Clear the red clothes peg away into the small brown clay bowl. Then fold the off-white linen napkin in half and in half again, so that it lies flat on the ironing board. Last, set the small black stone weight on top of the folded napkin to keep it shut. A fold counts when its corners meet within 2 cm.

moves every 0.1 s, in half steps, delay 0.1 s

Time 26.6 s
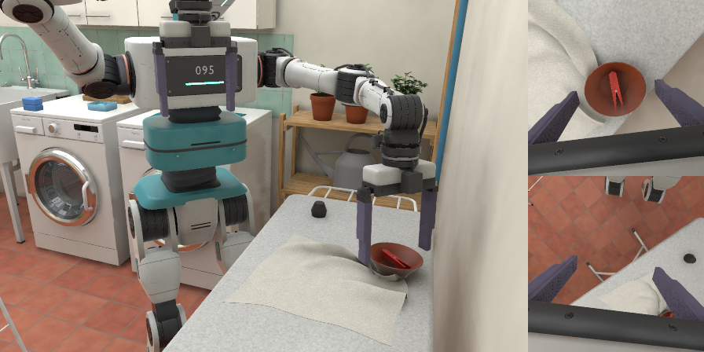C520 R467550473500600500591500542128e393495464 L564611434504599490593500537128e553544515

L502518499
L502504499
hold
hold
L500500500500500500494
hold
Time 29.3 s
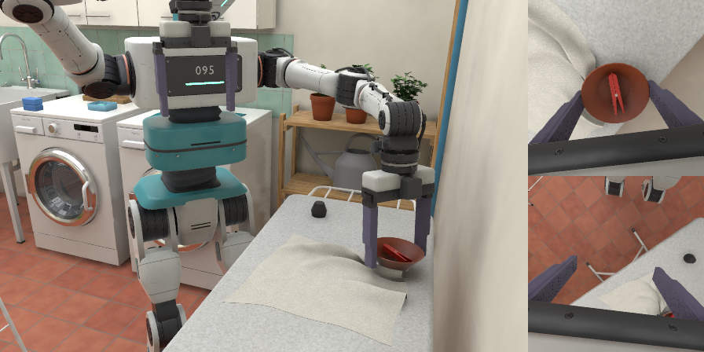C520 R467550473500600500591500542128e393495464 L564610434505599488593500537103e555543517

L501494502500500500500
hold
L500500500
L499500503
L504496519
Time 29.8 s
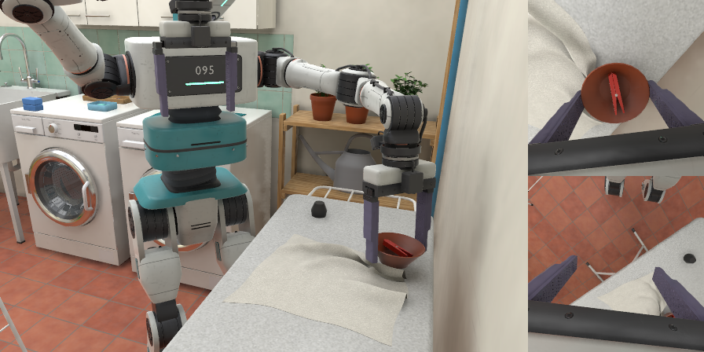C520 R467550473500600500591500542128e393495464 L564609434505599488593500538103e556542517

L509492538
L510492551e553492546
L512494560
L511496565
L513498569
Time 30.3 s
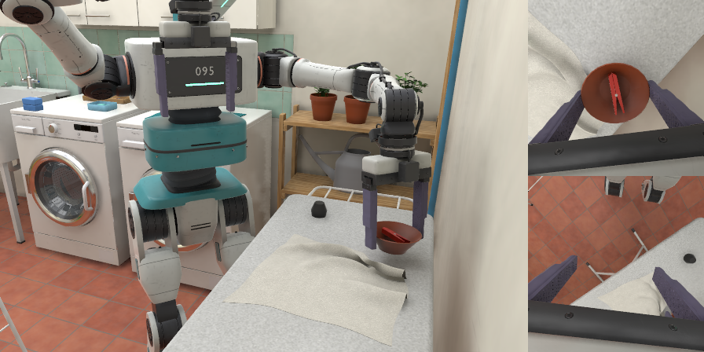C520 R467550473500600500591500542128e393495464 L567608448505599488593500538103e570542532

L515500572
L516502576
L515504579
L515504579
L516502576e525496565
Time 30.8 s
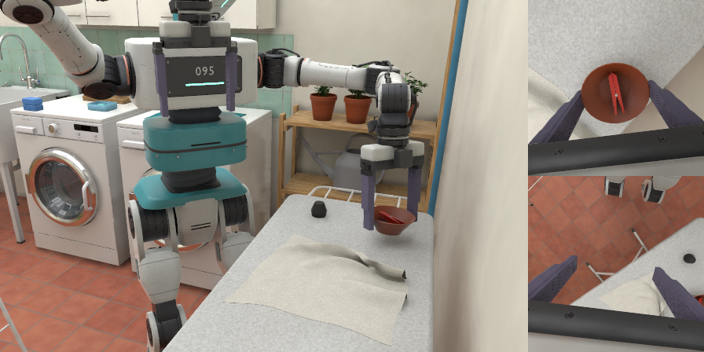C520 R467550473500600500591500542128e393495464 L570608467505599488593500538103e579543548

L515502572e520492561
L512502557
L509504542
L506506530503500501500
L505510521
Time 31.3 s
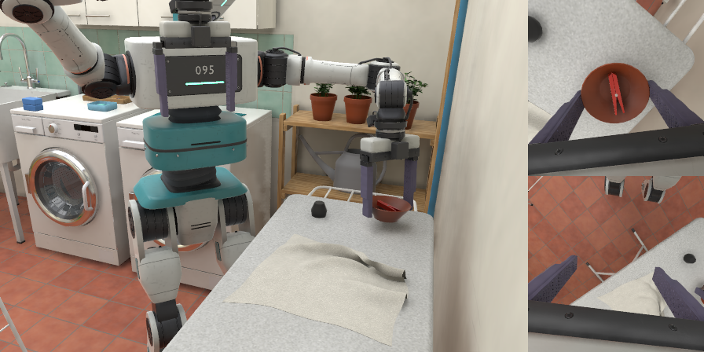C520 R467550473500600500591500542128e393495463 L573610484505599488593500538103e584542566

L502514513
L502518506
L501520502
L500518500
L500510500
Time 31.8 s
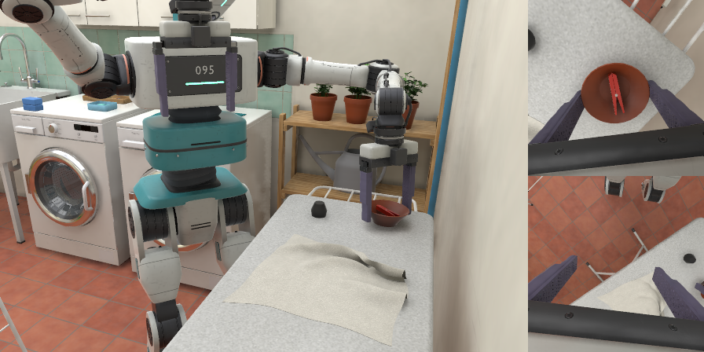C520 R467550473500600500591500542128e393495464 L574615486505599489593500538103e584544567

hold
hold
L501504502500500500525
hold
hold
hold
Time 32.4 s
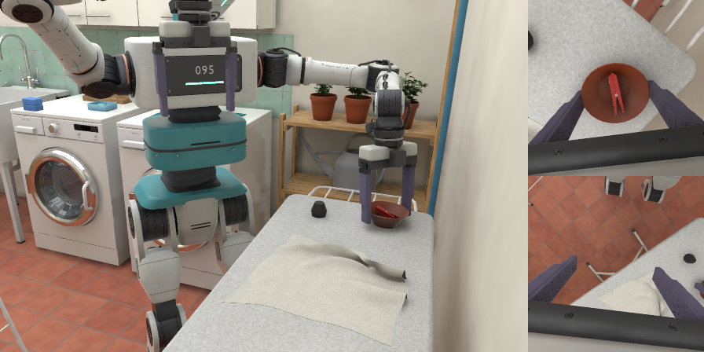C520 R467550473500600500591500542128e393495464 L574615486505599489593499537103e584544567

hold
hold
L499498498
hold
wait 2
L500478500
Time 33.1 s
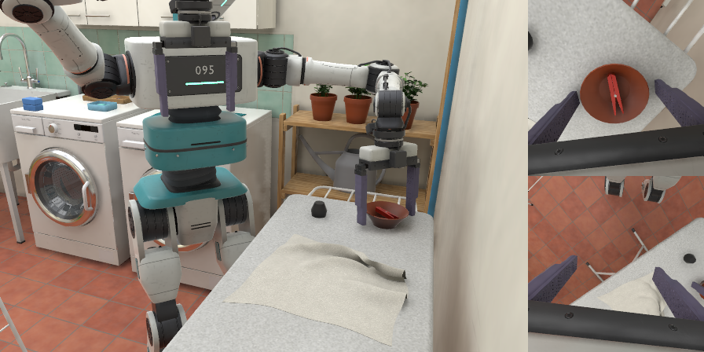C520 R467550473500600500591500542128e393495464 L574615486505599489593499538128e584544567

L500454500
L499442496499502503500
L497442488
L489464459
L482486428e484490426
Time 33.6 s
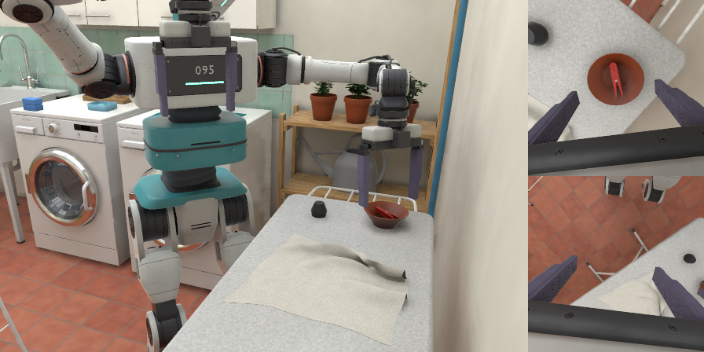C520 R467550473500600500591500542128e393495464 L573602482504599488593501537128e584540563

L479498413
L480502410
L479506413
L481510416
L482516420
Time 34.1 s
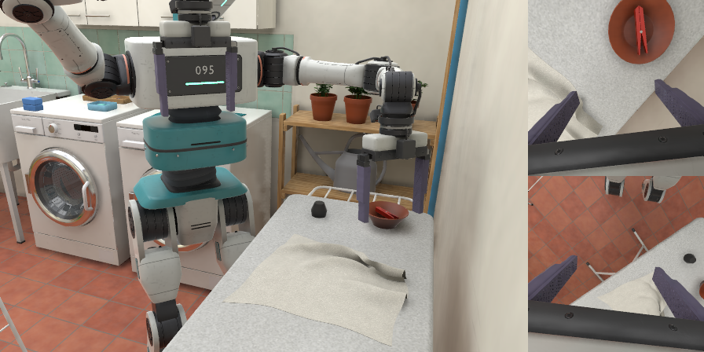C520 R467550473500600500591500542128e393494464 L568603458503599489593501537128e575540539

L484518426
L487516441
L491514455
L496508476
hold
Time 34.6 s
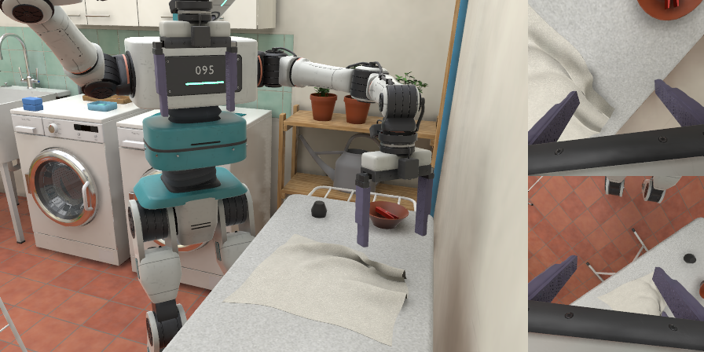C520 R467550473500600500591500542128e393495464 L564606444503599489593501537128e566542527

L500500500
hold
L501502497499496498460
L498502487498484497460
L494500477498472497460
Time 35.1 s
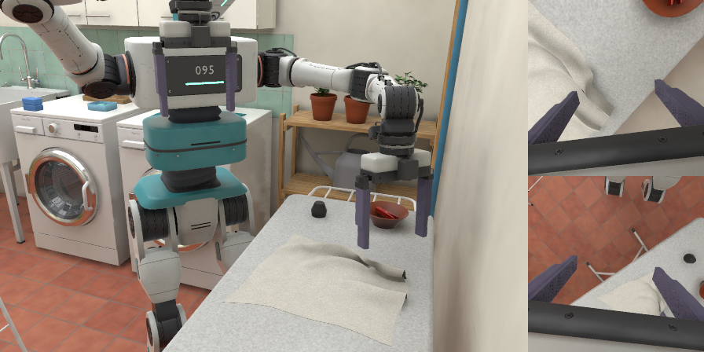C520 R467550473500600500591500542128e393495464 L564607442505599488591500542128e564542525

L494500470495462496500e476492475
L492500467493454493500e472488473
L492500464493452493500
L492502464493454493500
L493502468493456493460
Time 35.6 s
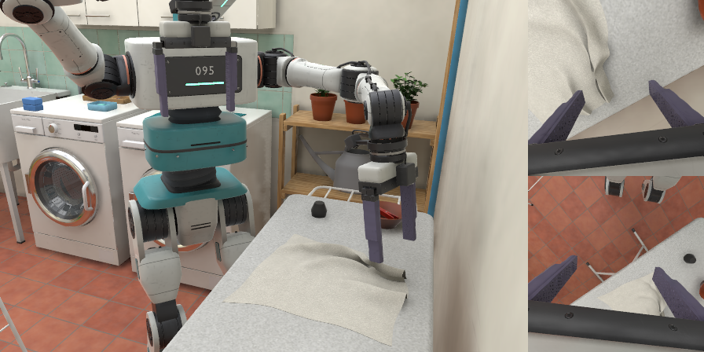C520 R467550473500600500591500542128e393495464 L563607433516598488566499575088e555540516

L495506475494460495460
L501518480495476496460
L504532485497492499460
L508538490500500500466
L507534493
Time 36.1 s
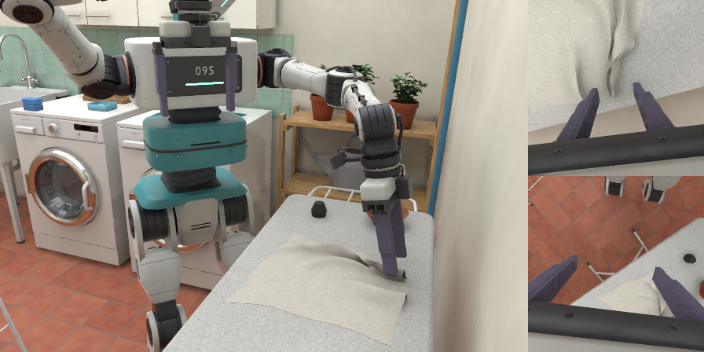C520 R467550473500600500591500542128e393495464 L563613428521597489549500587045e546544511

L502522496
L502506499
hold
hold
L502500499500500500460
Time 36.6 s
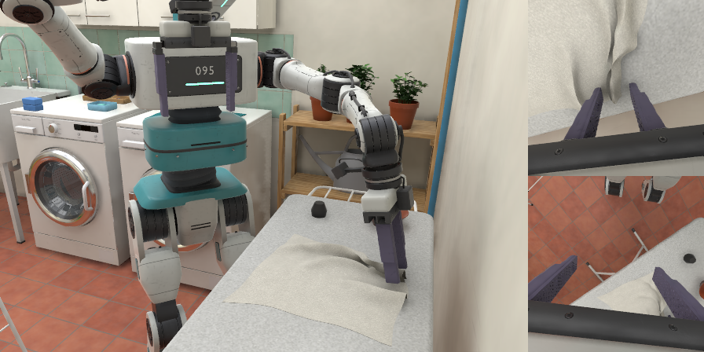C520 R467550473500600500591500542128e393495464 L563616427521597488550499587045e545545510

L502500499500500500460
L500500500500500500460
hold
hold
hold
hold
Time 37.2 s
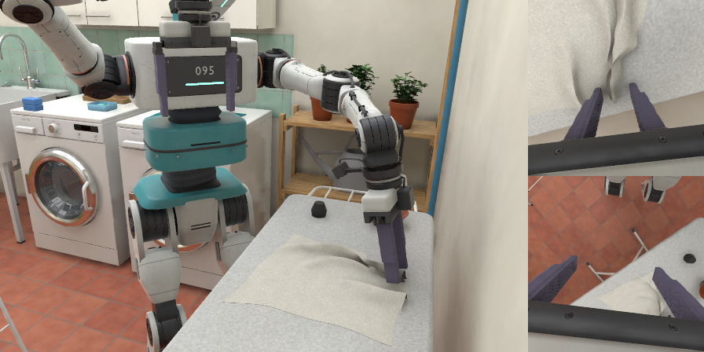C520 R467550473500600500591500542128e393495464 L564616427521597488550499587037e545545510

L500500500500500500474
hold
hold
hold
hold
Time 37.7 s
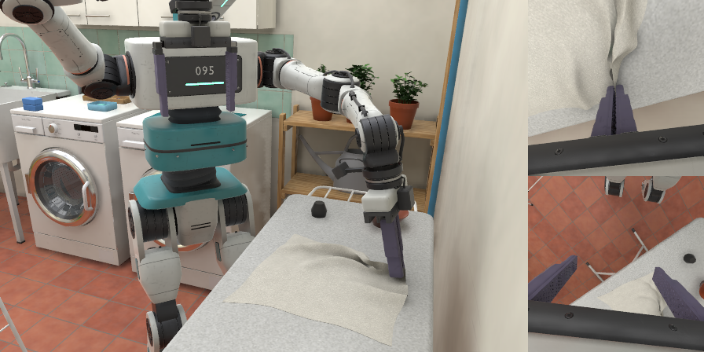C520 R467550473500600500591500542128e393495464 L564616427521597488550499587003e545545510

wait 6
L503488508498500501500
L508476519
L515474526
L515482529
L517492532
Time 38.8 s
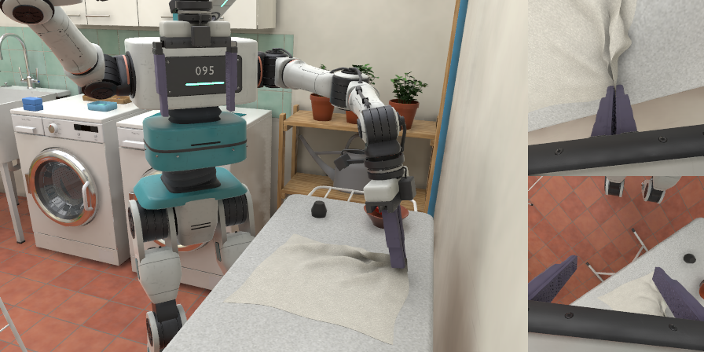C520 R467550473500600500591500542128e393495464 L565612431521597487550500587003e552543514

L518500534
L517504532e535494534
L516502528
L510500515500500500500
hold
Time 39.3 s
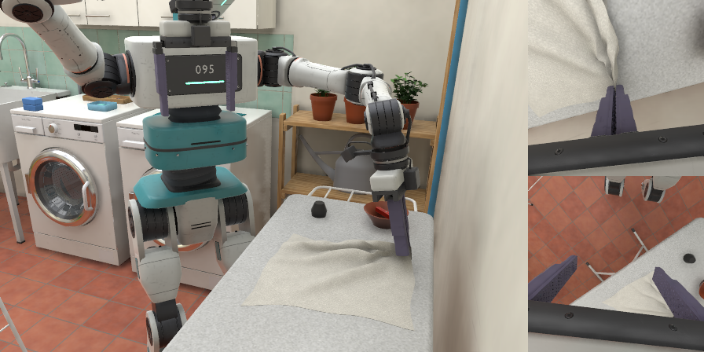C520 R467550473500600500591500542128e393494463 L570611440521597487550501587003e563542523

hold
hold
L500500500500500500540
L500500500500500500540
L500500500500500500540
L500500500500500500540
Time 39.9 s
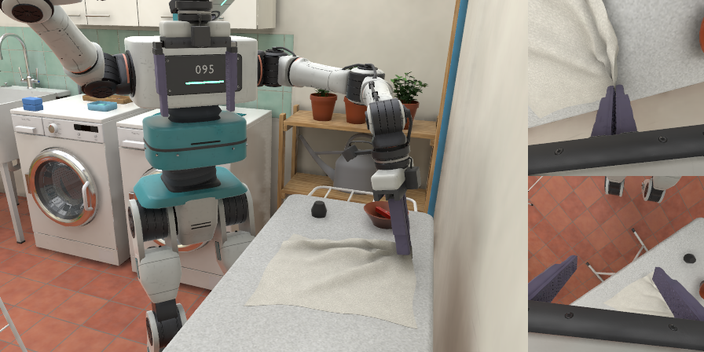C520 R467550473500600500591500542128e393494463 L570611440521597487550500587007e563542523

L500500500500500500540
L500500500500500500520
hold
hold
hold
